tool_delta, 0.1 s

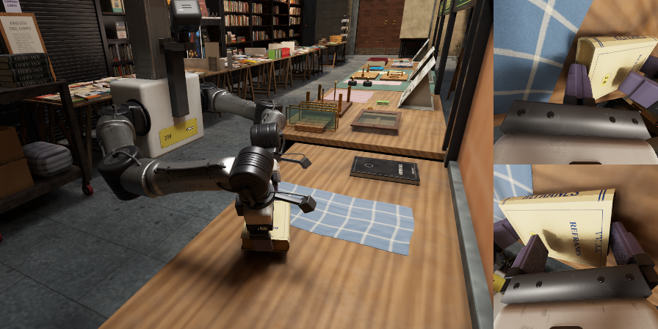R 27 406 588, 14 93 35, -9 37 -93, 94. L 52 420 719, 5 85 -53, -18 -51 -84, 0. Camera 472, -1 40 92, 100 3 0

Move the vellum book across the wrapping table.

R513482506503501502499 L512493496498498503500
